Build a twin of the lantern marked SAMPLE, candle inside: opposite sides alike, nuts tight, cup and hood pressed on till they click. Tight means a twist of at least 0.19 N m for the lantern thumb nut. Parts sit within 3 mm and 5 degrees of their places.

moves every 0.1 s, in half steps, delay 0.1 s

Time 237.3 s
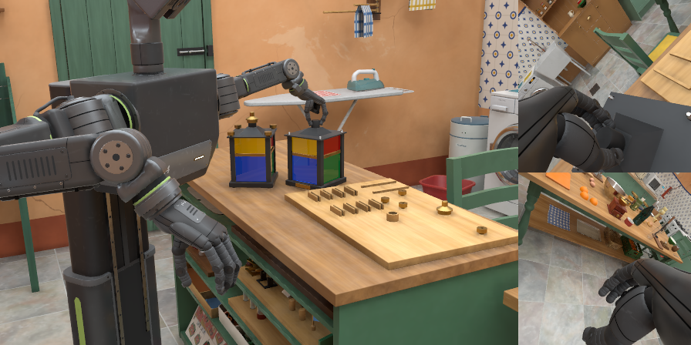C515 R477585430500600500598500482040t513513604i518566605m503566606r490566602l477568592e380548436 L543587727501600503405502470024t512480605i520445605m505443606r491464547l482464543e469554669

Lt500510500i500488500m500489500r500501504l500500502
Li500488500m500490500r500501503l500501503
Lr500501505l501502505
Lr500501504l501501503
Lr500501504l500500502
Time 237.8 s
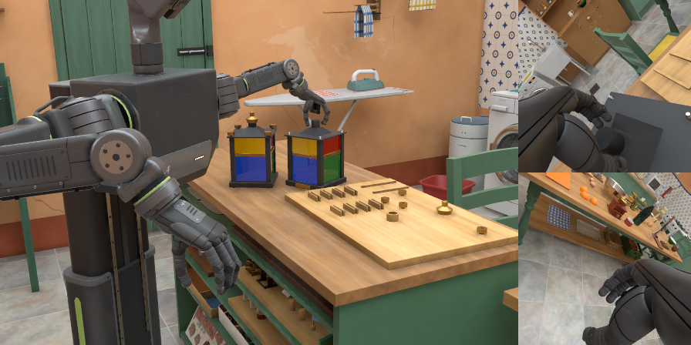C515 R477585430500600500598500482040t513513604i518566605m503566606r490566602l477568592e380548436 L543587727501600503405502470046t512490605i520431605m505431606r491466552l482467547e469554669

Lr500500502l500500501
L497496499l500500501
L499490498t500499500r500500501
L504468494l500500501
L518446484
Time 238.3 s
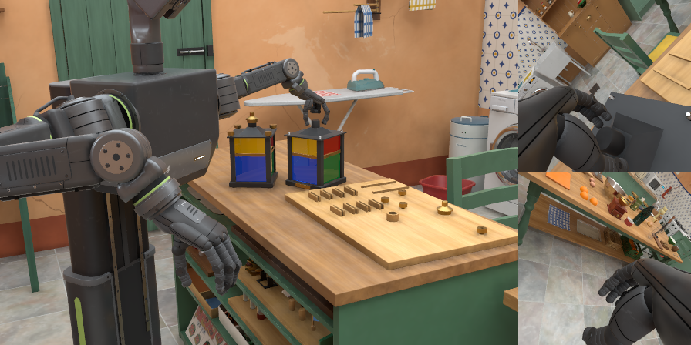C515 R477585430500600500598500482040t513513604i518566605m503566606r490566602l477568592e380548436 L543586727501600503405502470046t512490605i520431605m505431606r491466555l482466549e469553669

L547442451
L578454416t500497500i499503500m500503500l501501501
L597480391t500496500i499502500m500502499l501501500
L605502382498498501500t501491499i499504500m500505499r500500498l501500499
L606520380t500499500i500501500m500501500r501500500l501500500
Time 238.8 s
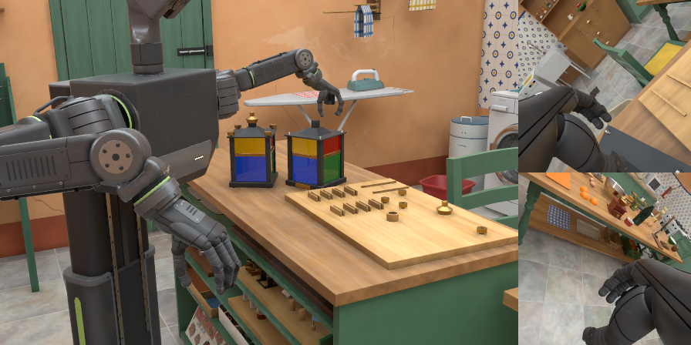C515 R477585430500600500598500482040t513513604i518566605m503566606r490566602l477568592e380548436 L556578715501600503405502470041t512487605i520433605m505433605r491466556l482467550e471550670

L608532379l500500501
L605540376r500500501l500500501
L600544373
L596546373
L591548372497498499500e575498486
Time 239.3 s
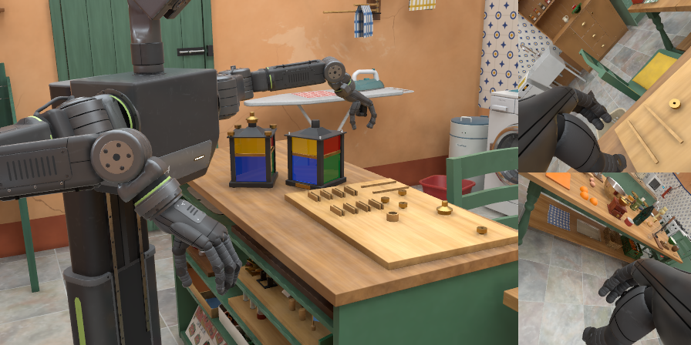C515 R477585430500600500598500482040t513513604i518566605m503566606r490566602l477568592e380548436 L579586687500600503405501469040t512487605i520434605m505434605r492466556l482467550e483547669

L591550370e586500481
L590550368e591500475
L588550369
L583550373500498500500
L579550374
